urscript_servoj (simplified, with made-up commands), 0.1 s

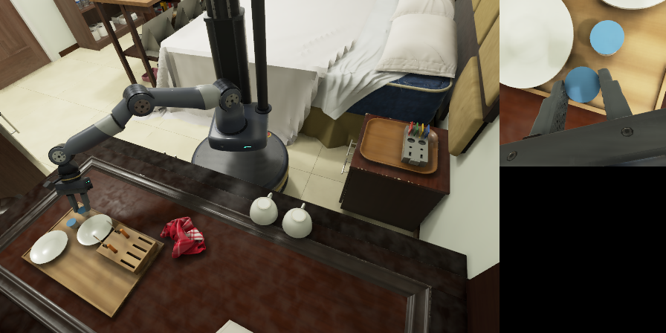R joints 55 76 25 29 68 -72, 554 -532 168, 49 8 -87, 15 -99 0, 35. Torso joints 165. Base. Camera 1044 232 996, -65 -11 -75, -8 99 -8
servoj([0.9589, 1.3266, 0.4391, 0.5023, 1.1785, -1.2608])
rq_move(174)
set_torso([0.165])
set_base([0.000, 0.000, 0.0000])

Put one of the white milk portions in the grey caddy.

servoj([0.9607, 1.2880, 0.4331, 0.4943, 1.2198, -1.2393])
rq_move(185)
set_base([0.000, 0.000, -0.0001])
